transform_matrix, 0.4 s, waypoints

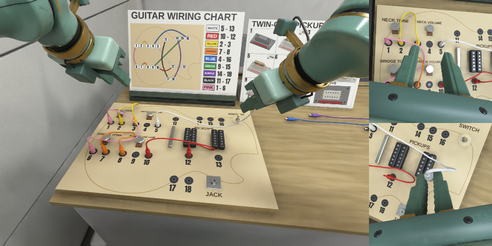R 511 -141 180, 51 26 -82, 45 -89 0, 10. L 560 153 216, 59 -17 -79, -27 -96 0, 32. Base. Head 0 41. Camera 190 0 409, 75 0 -66, 0 -100 0
right matrix: 0.729 0.451 0.514 0.511 0.370 -0.892 0.258 -0.141 0.575 0.002 -0.818 0.180; gripper: 0.010
left matrix: 0.765 -0.268 0.586 0.560 -0.210 -0.963 -0.166 0.153 0.609 0.004 -0.793 0.216; gripper: 0.032
base: 0.000 0.000 0.000
head: 0.001 0.716

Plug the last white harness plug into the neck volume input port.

right matrix: 0.801 0.208 0.561 0.466 0.171 -0.978 0.118 -0.112 0.573 0.001 -0.819 0.110; gripper: 0.000
left matrix: 0.764 -0.268 0.586 0.560 -0.210 -0.963 -0.166 0.153 0.610 0.004 -0.793 0.216; gripper: 0.031
